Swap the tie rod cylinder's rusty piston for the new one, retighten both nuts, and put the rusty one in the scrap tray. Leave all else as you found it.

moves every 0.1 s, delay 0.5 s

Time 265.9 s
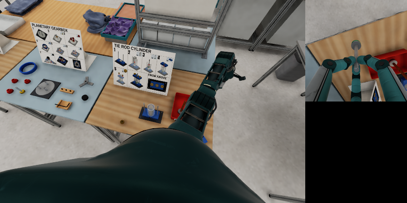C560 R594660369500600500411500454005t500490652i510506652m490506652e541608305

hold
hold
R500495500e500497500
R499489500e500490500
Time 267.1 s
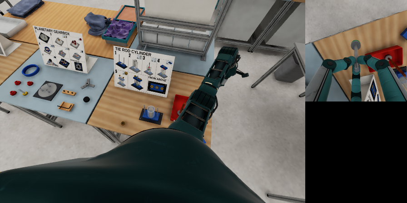C560 R594655369500600500411500454005t500490652i510506652m490506652e541608306

R499478499t500523485i469484475e500479500
R500478500i469484475e500478500
R500481500i469484475e500479500
R500488500i469484475e500484499
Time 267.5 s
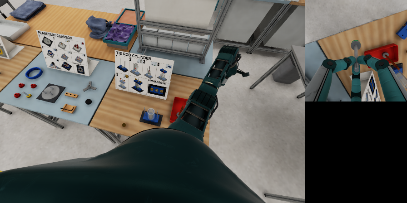C560 R594654369500600500411500454005t500490652i510506652m490506652e541608306

Ri469484475
Ri469484475
Ri469484475
Ri469484475
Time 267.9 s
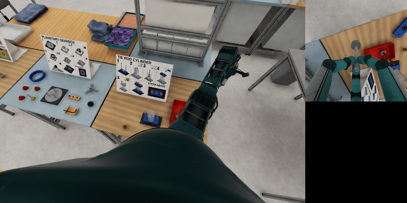C560 R594655369500600500411500454005t500490652i510506652m490506652e541607306

Ri469484474
Ri469484474 B498500500
Ri469484474 B487500500
Ri469484475m532482472 B471500500
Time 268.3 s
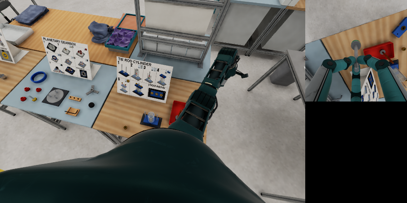C560 R594656369500600500411500454005t500490652i510506652m490506652e541607306

Ri469484475 B457500500
Ri469484475 B451500500
R498494492i469484475 B452500500
Ri469484475 B461500500
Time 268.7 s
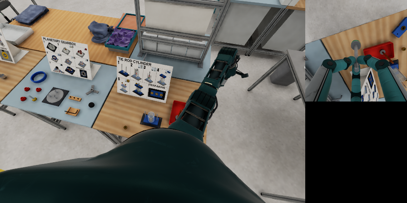C560 R594656369500600500411500454005t500490652i510506652m490506652e541607306

Ri469484475 B476500500
Ri469484475
Ri469484475
Ri469484475
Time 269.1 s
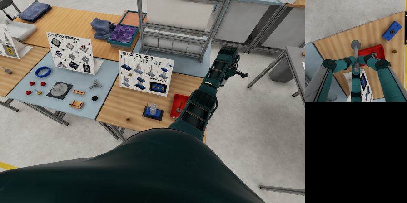C560 R594655369500600500411500454005t500490652i510506652m490506652e542607308

Ri469484475
Ri469484475
Ri469484475
Ri469484474
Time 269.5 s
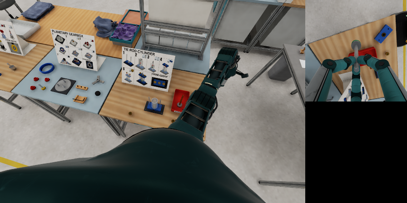C560 R594655369500600500411500454005t500490652i510506652m490506652e541607307

Ri469484474
Ri469484475
Ri469484475
R493498498i469484475m532482472
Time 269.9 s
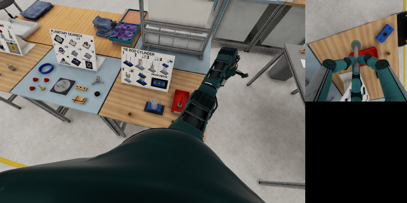C560 R594655369500600500411500454005t500490652i510506652m490506652e541607307

R478497497500499500500i469484475m532482472
R465498499500498500500i469484474m532482472
R461499500500497500500i469485475m532482472
R461499501i469485475m532482472
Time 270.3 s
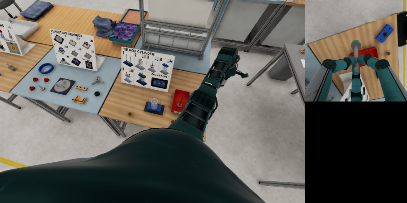C561 R593656368500600500411500454005t500490652i510506652m490506652e541607305

R461499501499498500500i469485475m532482472
R461499500500497500500i469485475m532482472
R461499497500497501500i469485475
R462498496i469485475m532482472
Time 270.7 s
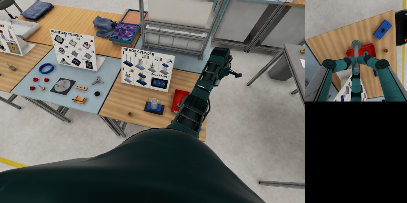C560 R581655369500600500413500451005t500490652i510506652m490506652e534615304

R462498497499498500500i468485475
R462499498500497500500i468485475m532482472
R462500498i468485475m532482472
R462500497499498501500i468485475m532482472
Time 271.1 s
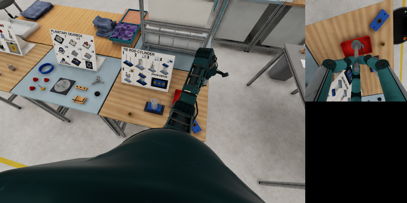C560 R564655368500600501415501448005t500490652i510506652m490506652e525622302

R462500497499497501500i468485475m532482472
R463499497500498500500i468485475m532482472
R463499498500498500500i468485475m532482472
R462500498500497500500i468485475m532482472
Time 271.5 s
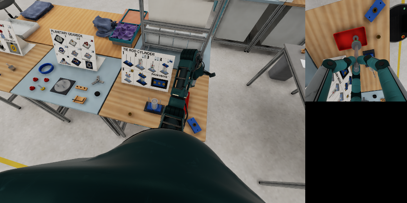C560 R548655367501600501416501446005t500490652i510506652m490506652e516627300

R462500498i468485475m533482472
R464500497499498501500i468485475m533482472
R470500497i468485475m533482472
R475501498500499500500i468485475m533482472
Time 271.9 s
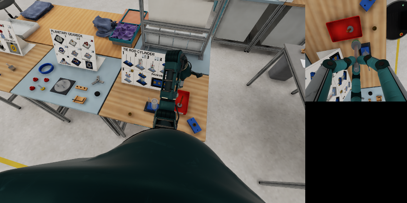C560 R533655366500600501418501443005t500490652i510506652m490506652e510629299

R476501498i468485475m533482472
R476501498500499500500t499523486i468485475m533482472
R475501498i468485475m533482472
R478503498i468485475m533482472
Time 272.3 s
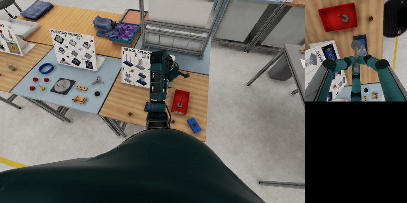C560 R516655365500600500420500440005t500490652i510506652m490506652e501631297

R484507500500499501500i468485475m533482472
R492511501i468485475m533482472
R498514500t499523485i468485475m533482472
R500515499t499523485i468485475m533482472
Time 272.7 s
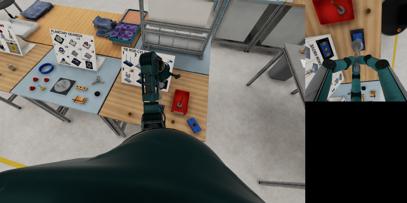C560 R506656364501600500421501439005t500490652i510506652m490506652e496632296

R500515500t499523485i468485475m533482472
R499512500i468485475m533482472
R500507500i468485475m533482472
R500501500i468485475m533482472
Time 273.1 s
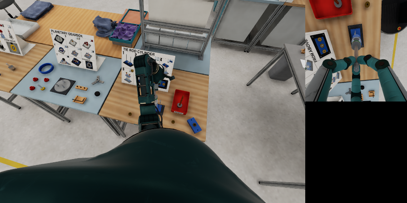C560 R501661364500600500421500439005t500490652i510506652m490506652e494633294

Ri468485475m533482472
Ri468485475m533482472
R500500499i468485475m533482472
R499503499t499523486i468485475m533482472
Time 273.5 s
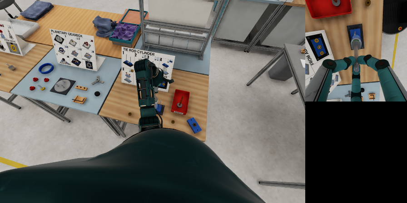C560 R501666364500600500421500439005t500490652i510506652m490506652e494634293

R499505499t499523486i468485475m533482472
R500504499t499523486i468485475m533482472
R500503499i468485475m533482472
R500503499i468485475m533482472
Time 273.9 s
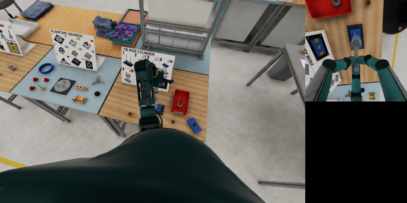C560 R501666364500600500421500439005t500490652i510506652m490506652e494634292

R500503499i468486475m533482472
R500502500i468486475m533482472
R500502500i468486475m533482472
R500502500i468486475m533482472
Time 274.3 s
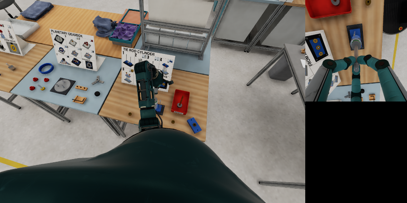C560 R501669364500600500421500439005t500490652i510506652m490506652e495635291

R500502500i468486475m533482472
R500501500i468486475m533482472
Ri468486475m533482472
Ri468486475m533482472
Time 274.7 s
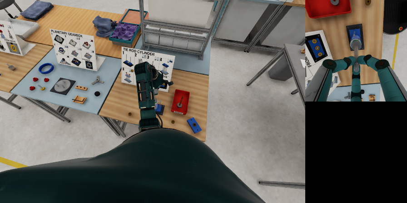C560 R501670364500600500421500439005t500490652i510506652m490506652e495635291

Ri468486475m533482472
Ri468486475m533482472
Ri468486475m533482472
R500500499i468486475m533482472
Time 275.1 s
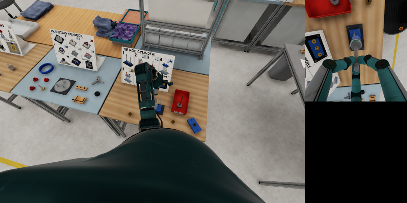C560 R501671364500600500421500439005t500490652i510506652m490506652e495635291

Ri468486475m533482472
Ri468486475m533482472
Ri468486475m533482472
Rt499523486i468486475m533482472
Rt499523486i468486475m533482472
R500501499t499523486i468486475m533482472
R500503499t499523486i468486475m533482472
R500504500t499523486i468486475m533482472
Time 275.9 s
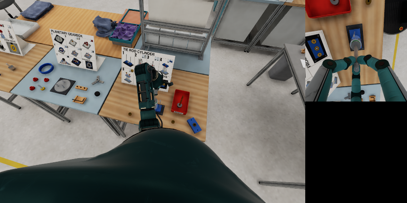C560 R501671363500600500421500439005t500490652i510506652m490506652e495635291

R500504500t499523486i468486475m533482472
R500505500t499523486i468486475m533482472
R500505500t499523485i468486475m533482471
R500504500t499523485i468486475m533482471
R500504500t499523485i468486475m533482471
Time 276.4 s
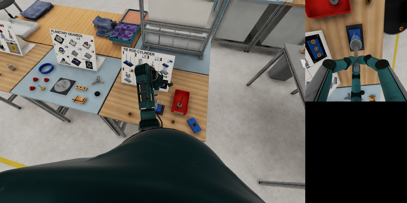C560 R501672363500600500421500439005t500490652i510506652m490506652e495636290

R500503500t499523486i468486475m533482472
Rt499523486i468486475m533482472
Rt499523486i468486475m533482471
Rt499523486i468486475m533482471
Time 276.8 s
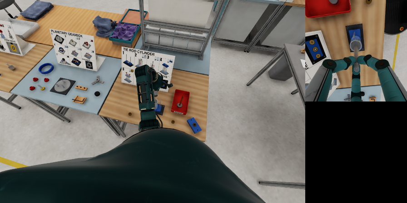C560 R501674363500600500421500439005t500490652i510506652m490506652e495636290

Rt499523485i468486475m533482471
R500503499t499523485i468486475m533482471
R500508499t499523486i468486475m533482471
R500511500t499523486i468486475m533482471
R500511500t499523486i468486475m533482471
R500512500t499523486i468486475m533482471
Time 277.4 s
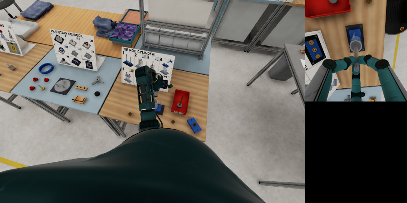C560 R501676364500600500421500439005t500490652i510506652m490506652e495636289

R500512500t499523486i468486475m533482471
R501512500t499523486i468486475m533482471
R501511499t499523486i468486475m533482471
R501511500t499523486i468486475m533482471
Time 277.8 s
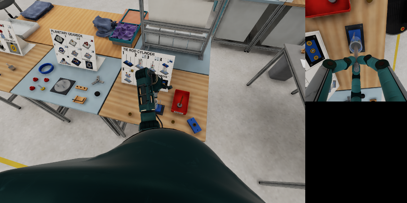C560 R501679364500600500421500439005t500490652i510506652m490506652e495637289

R500511500t499523486i468486475m533482471
R500508500t499523486i468486475m533482471
R500504500t499523486i468486475m533482471
R500502500t499523486i468486475m533482471
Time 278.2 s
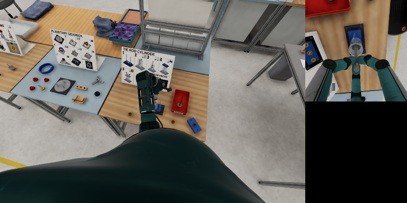C560 R501686364500600500421500439005t500490652i510506652m490506652e495637288

R500501500t499523486i468486475m533482471
R500501500t499523486i468486475m533482471
R500502500t499523486i468486475m533482471
R500502500t499523486i468486475m533482471
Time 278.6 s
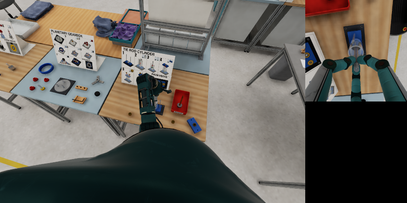C560 R501690364500600500421500439005t500490652i510506652m490506652e495638287

R500502500t499523486i468486475m533482471
Rt499523486i468486475m533482471
Rt499523486i468486475m533482471
Rt499523486i468486475m533482471
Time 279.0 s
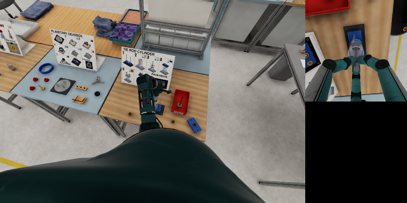C560 R501691364500600500421500439005t500490652i510506652m490506652e495638287

Rt499523486i468486475m533482471
Rt499522486i468486475m533482471
R500500500t499522486i468486475m533482471
R500502500t499523486i468486475m533482471
Rt499523486i468486475m533482471
Rt499522486i468486476m533483472
Rt499522486i468486476m533483472
Rt499522486i468486476m533483472
R500502499t499519488i472487480m529485477
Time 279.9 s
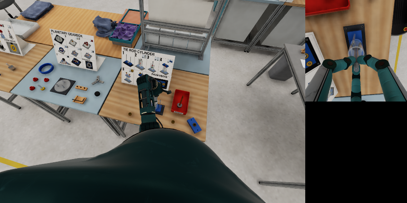C560 R501691364500600500421500439005t500490652i510506652m490506652e495638287

Rt500508496i487495493m513493492
Rt500499500i500500501m500500501
Rt500499500i501500500m499500500
Rt500499500i501501500m499501500
Rt500498500i501501499m499501499
Rt500496499i503502499m496502499
Rt500489499i510505499m490505499
Rt500486500i512507500m488507500
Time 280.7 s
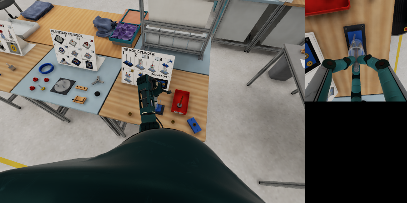C560 R501691364500600501421500439007t500489652i510506652m490506653e495638288

Rt500490501i509505501m491505501
hold
hold
hold
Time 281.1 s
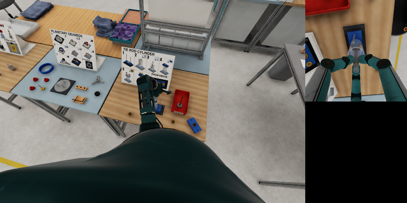C560 R501692364500600500421500439012t500486652i512507652m487507652e495638287

hold
R500492500
R500484500
R500482500
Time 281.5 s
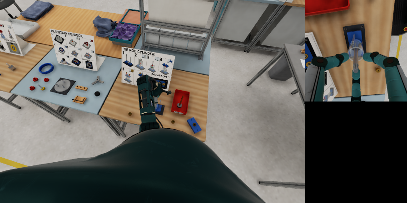C560 R501692364500600500421500439037t500473652i523513653m477513653e495638287

R500482500
R500482500
R500484500
R500490500
hold
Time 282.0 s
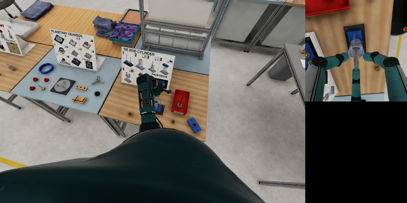C560 R501688364500600500421500439038t500473653i523513653m477514653e495637288

hold
hold
R508494495500501500500t500495500i505503500m496503500
R517489489500502500500t500489500i510506500m491505500
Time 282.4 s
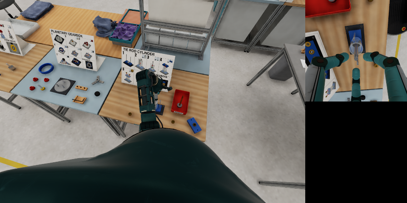C560 R501680364500600500421500439038t500473653i523513653m477514653e495637289

R525493485500503500500t500485500i514508500m487508500
R530499484500503500500t500483500i516509500m484509500
R532502482499503500500t500482500i516509500m483510500
R532502483499503499500t500483500i515509500m484509500
